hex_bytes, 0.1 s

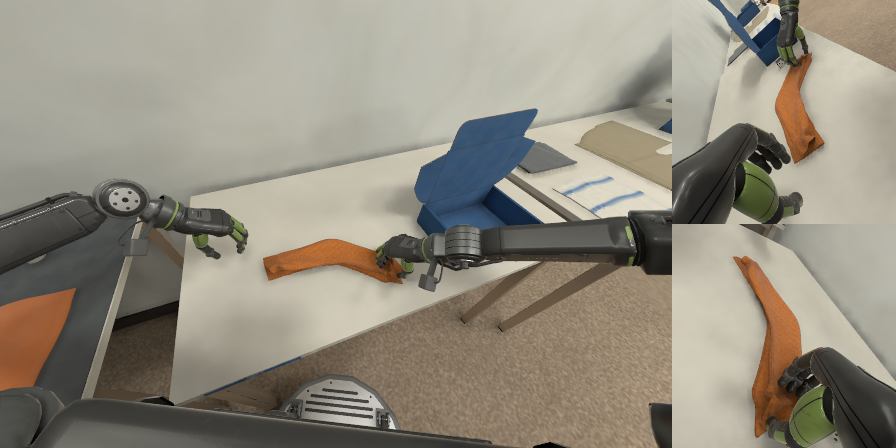R 151 537 315, -2 100 3, -77 -3 63, 38, tips 15 21 124, 21 73 125, 4 73 125, -13 74 122, -27 76 109. L -263 450 314, 0 100 0, -92 0 -39, 37, tips 15 -21 124, 21 -73 125, 4 -73 126, -13 -73 122, -27 -76 110. Base. Head 5 48. Camera 1355, 0 75 67, 100 0 0

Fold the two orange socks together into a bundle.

7FA80981D7FC81878F9AC8008008008008008008008008008008008008008008008008008008008008009DC800800800800800800800800800800800800800800800800800800800800
